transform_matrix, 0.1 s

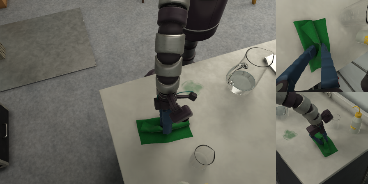R 435 609 873, 6 35 -94, 15 92 35, 25. Camera 624 867 1680, -14 -50 -85, -95 32 -2
matrix: -0.987 0.146 0.063 0.435 0.159 0.924 0.348 0.609 -0.007 0.354 -0.935 0.873; gripper: 0.025

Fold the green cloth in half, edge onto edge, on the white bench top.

matrix: -0.987 0.141 0.077 0.438 0.160 0.882 0.442 0.622 -0.006 0.449 -0.893 0.880; gripper: 0.030
